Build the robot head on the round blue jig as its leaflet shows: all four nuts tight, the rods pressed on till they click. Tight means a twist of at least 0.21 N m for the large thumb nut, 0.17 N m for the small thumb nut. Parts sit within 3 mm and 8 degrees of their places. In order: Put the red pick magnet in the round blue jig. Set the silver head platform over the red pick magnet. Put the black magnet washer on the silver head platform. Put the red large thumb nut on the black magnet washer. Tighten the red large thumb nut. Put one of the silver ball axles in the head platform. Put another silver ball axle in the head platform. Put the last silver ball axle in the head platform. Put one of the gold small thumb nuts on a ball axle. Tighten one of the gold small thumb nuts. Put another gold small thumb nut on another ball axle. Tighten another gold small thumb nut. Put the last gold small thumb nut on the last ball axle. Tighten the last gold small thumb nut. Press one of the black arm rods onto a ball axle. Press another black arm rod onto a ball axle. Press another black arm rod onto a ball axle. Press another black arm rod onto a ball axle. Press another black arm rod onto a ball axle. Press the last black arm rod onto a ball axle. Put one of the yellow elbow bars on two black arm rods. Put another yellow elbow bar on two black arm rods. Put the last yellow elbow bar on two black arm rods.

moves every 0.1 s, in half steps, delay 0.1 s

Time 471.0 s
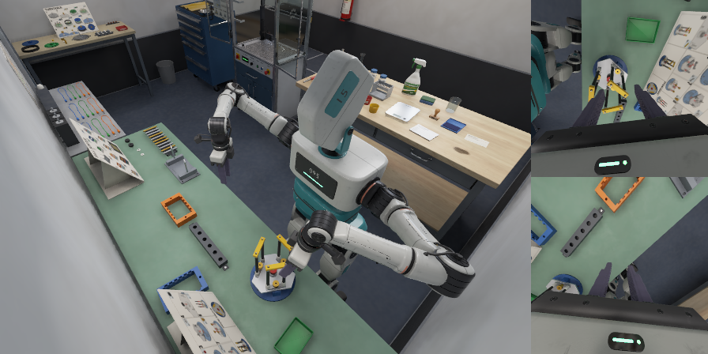C545 R457708453500600500523500597037e464651527 L518701347480597510459501409070e603649320

L557496415489464477500
L562496421491468479500
L561502433494472481500
L553510444496478485500e522504501
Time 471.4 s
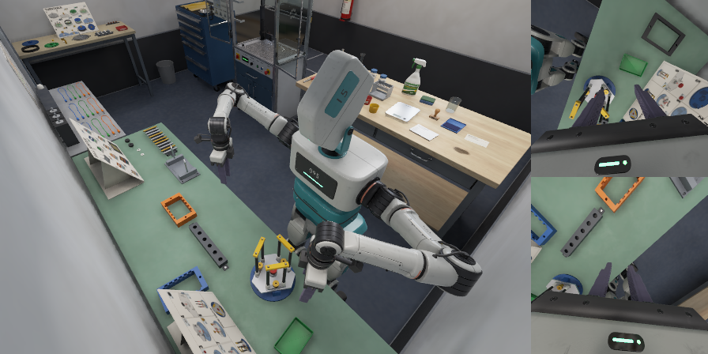C545 R457708452500600500523500597037e464651527 L531700330494600502483500401070e608650320

L537518460498484489500
L521522478499490492500
L509516491
hold
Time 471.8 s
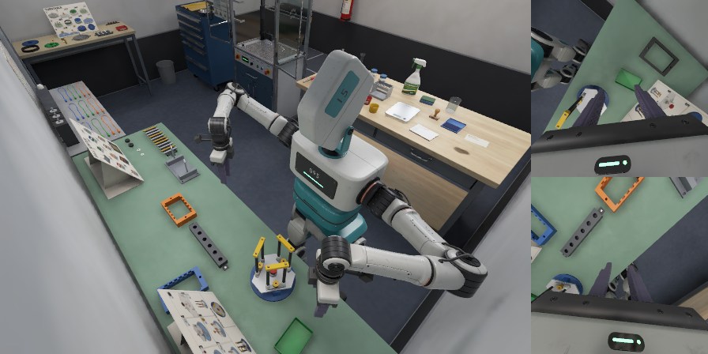C545 R457708452500600500523500597037e464651527 L536704324500600501491501400070e610651320

hold
hold
L500500500
hold
